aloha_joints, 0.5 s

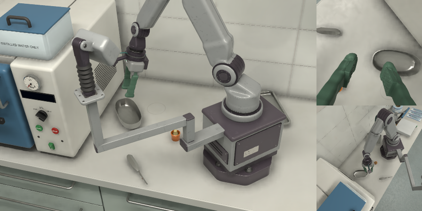R joints -34 24 124 32 25 106, 292 251 213, 3 28 -96, 98 -19 -3, 37. Camera -782 659 1038, 71 -34 -62, -47 -88 -5
[-0.585, 0.413, 2.171, 0.557, 0.433, 1.857, 0.37]

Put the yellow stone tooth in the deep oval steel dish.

[-0.410, 0.511, 2.228, 0.859, 0.539, 1.164, 0.37]
